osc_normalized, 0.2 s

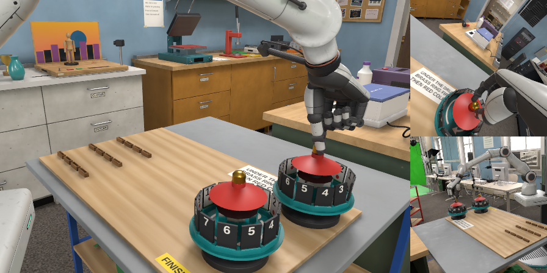R 809 80 197, -3 -3 -100, 91 42 -4, 2, tips 9 50 176, 35 82 179, 9 63 102, -14 59 91, -31 57 82. Base. Camera 335 -515 465, 29 89 -34, 95 -31 2

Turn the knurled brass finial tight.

[0.000, 0.000, 0.000, 0.000, 0.000, 0.000, 1.00, 0.024, 0.001, -0.005, -0.019, 0.008, -0.005, 0.000, 0.000, 0.000, 0.000, 0.000, 0.000, 0.000, 0.000, 0.000, 0.000, 0.000, 0.000]
